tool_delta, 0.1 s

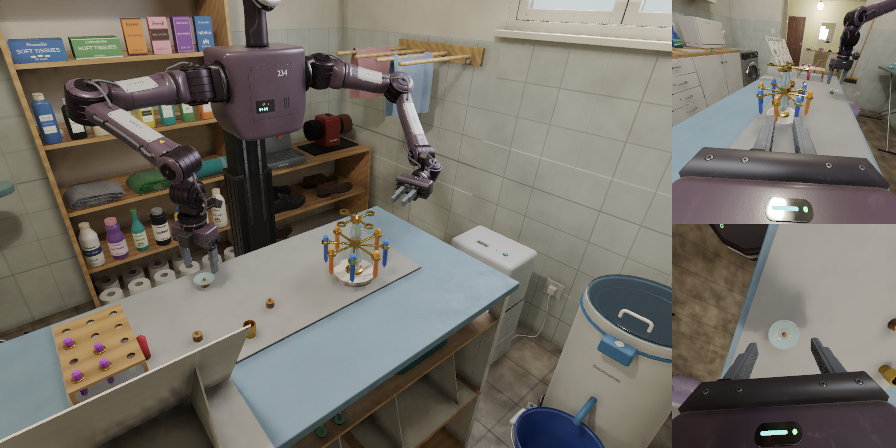R -351 622 877, -1 100 0, 93 1 -38, 76. L 200 546 1118, -59 17 -79, -80 0 60, 25. Base. Camera 1521, 1 49 87, 100 -1 0

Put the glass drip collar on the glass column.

R500501509499500501500 L500500500 B500500500
